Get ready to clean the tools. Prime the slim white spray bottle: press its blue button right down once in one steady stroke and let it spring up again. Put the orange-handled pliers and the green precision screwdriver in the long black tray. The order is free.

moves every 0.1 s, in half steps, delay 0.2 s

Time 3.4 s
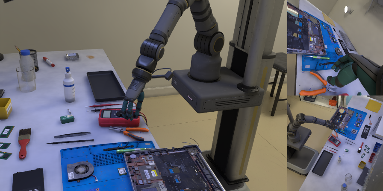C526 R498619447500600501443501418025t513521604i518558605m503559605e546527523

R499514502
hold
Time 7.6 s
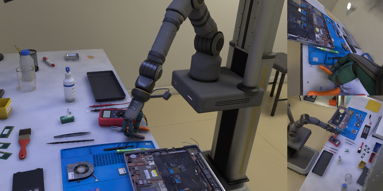C526 R498631447500600500441500419007t513528604i519547606m503548605e545530518

R499456502
hold
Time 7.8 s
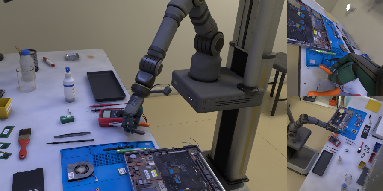C526 R498626447500600500441500419007t513528604i519547606m503548605e546529520

hold
hold
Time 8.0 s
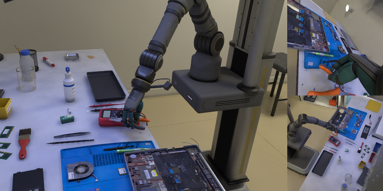C526 R498623448500600500441500419007t513528604i519547606m503548605e546528522

hold
R496474509500506500500
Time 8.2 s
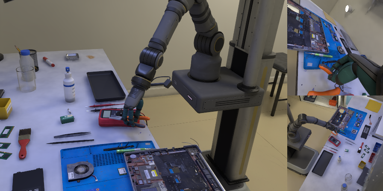C526 R498622448500600500441500419007t513528604i519547606m503548605e546527522

R491452520500512500500
R478440551500522500500
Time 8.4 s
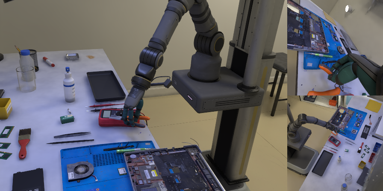C526 R498622448500600500441500419007t513528604i519547606m503548605e546527522

R468446582500532500500
R456464612500538500500
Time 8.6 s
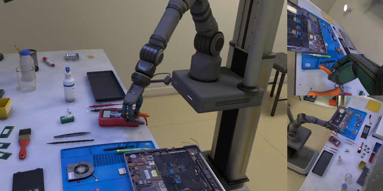C526 R497617450500600500437500422007t513528604i519547606m503548605e549525524

R452480625500542500500
R447494632501542498500
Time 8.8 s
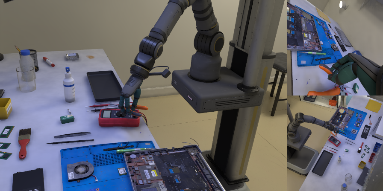C526 R493613458500600500430500429007t513528604i519547606m503548605e552522528

R446500634501542498500
R445502635500542500500
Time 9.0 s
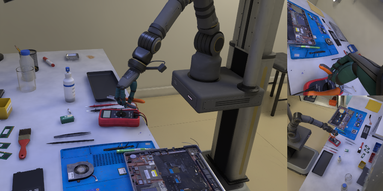C526 R489613468500600500422500437007t513528604i519547606m503548605e554520531

R447504636500544500500
R447502636500544500500
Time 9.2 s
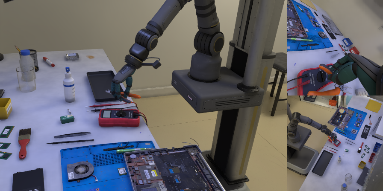C526 R485613478500600500415500447007t513528604i519547606m503548605e555519533

R445504635500544500500
R445504635502542501500
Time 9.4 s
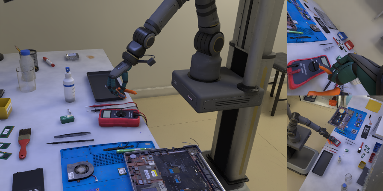C526 R481613489500600499410500457007t513528604i519547606m503548605e556519535

R445508635503542499500
R447520632503542499500
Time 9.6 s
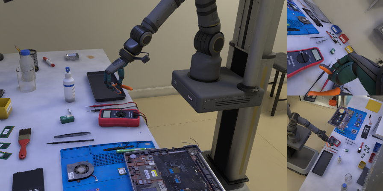C526 R476614499500600499405500468007t513528604i519547606m503548605e556518537

R451536623501542498500
R458558602500536500500
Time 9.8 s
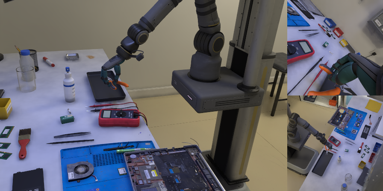C526 R472615510500600500402500479007t513528604i519547606m503548605e555519538

R469572576500530500500t503520492m501491496
R480578548502520501500
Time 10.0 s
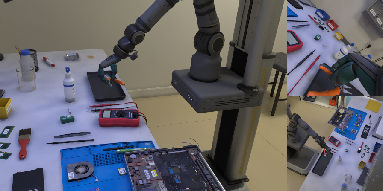C526 R468618519501600500401501490007t513528604i519547606m503548605e552520537

R489572528
R496558514
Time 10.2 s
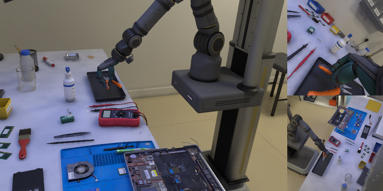C526 R466625523501600500400501497007t513528604i519547606m504547605e548522534

R499544506
R499526502
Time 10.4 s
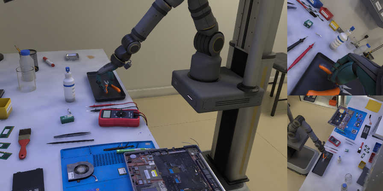C526 R466630525500600500400500499007t514528604i519547606m505547605e544525531

hold
hold
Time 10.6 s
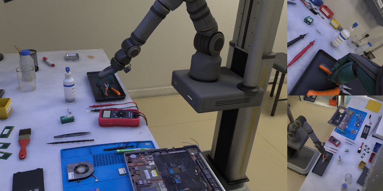C526 R466633525500600500400500499007t514528604i519547606m505547605e543526529

hold
R500502500t502515495i498490496m499494497
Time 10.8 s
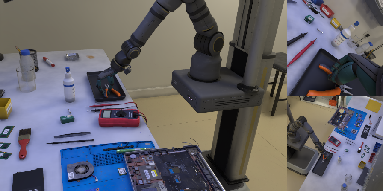C526 R466633525500600500400500499007t514528604i518548606m504547605e542526529

Rt500505499i499497499m500498499
Rt500499500i500501500m500501500
Rt500499500i501501500
Rt500499500i501502500m501502500
Rt500498500i501503500m501502500
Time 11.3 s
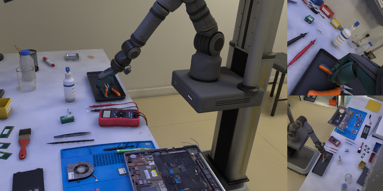C526 R466633525500600500400500499010t514526605i518549606m504549606e543526529

Rt500495500i500508500m500507500
Rt500491500i500511500m499509500
Rt499491500i499511500
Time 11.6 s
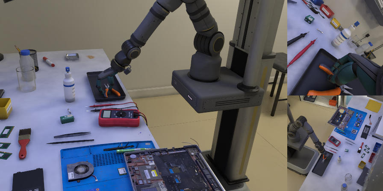C526 R466633525500600500400500499012t513525605i519550605m505550605e542527529

Rt499492499i499509499m499504500
Ri498505499
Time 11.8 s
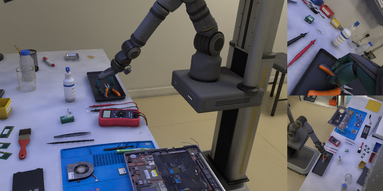C526 R466633525500600500400500499023t513521605i519556605m504556605e542527529

Rt500499500m499501500
R499500502t500504500i500498500
